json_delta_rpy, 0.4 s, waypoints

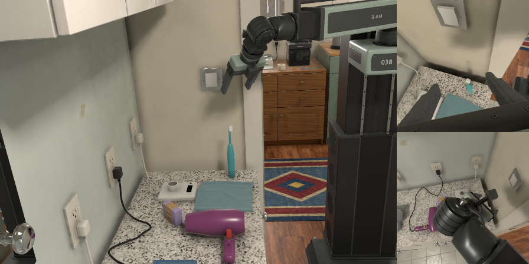R 215 -574 372, -54 -31 -78, -50 87 -1, 84. Camera 1523 -554 714, -93 -11 -36, -9 99 -8

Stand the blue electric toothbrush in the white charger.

{"arm": {"position": {"x": -0.4, "y": 0.0, "z": -101.3}, "rotation": {"roll": 0.6, "pitch": -1.0, "yaw": 0.0}}}
